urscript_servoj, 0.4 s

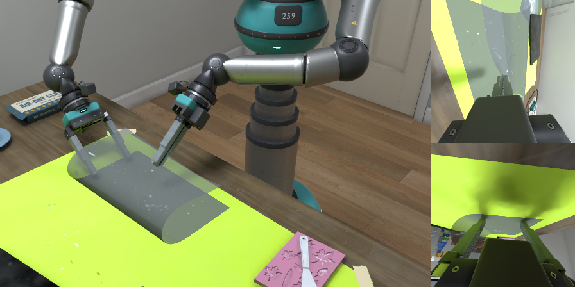R joints 85 100 -127 90 162 -39 72, 305 -417 15, 54 51 -67, -69 72 0, 80. L joints 65 -11 -98 87 -159 61 -21, 369 -299 66, 53 -55 -64, 46 -45 77, 2. Torso joints 171. Camera 1197 -212 643, -84 3 -55, 4 100 0
servoj([1.4806, 1.7381, -2.2154, 1.5681, 2.8238, -0.6877, 1.2493]) # right
rq_move(2) # right
servoj([1.1420, -0.1996, -1.7085, 1.5115, -2.7785, 1.0594, -0.3659]) # left
rq_move(250) # left
set_torso([0.171])

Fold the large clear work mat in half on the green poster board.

servoj([1.4805, 1.7280, -2.2374, 1.5674, 2.8266, -0.6452, 1.2233]) # right
rq_move(3) # right
servoj([1.1276, -0.1932, -1.7234, 1.4992, -2.7640, 1.0403, -0.3780]) # left
rq_move(255) # left
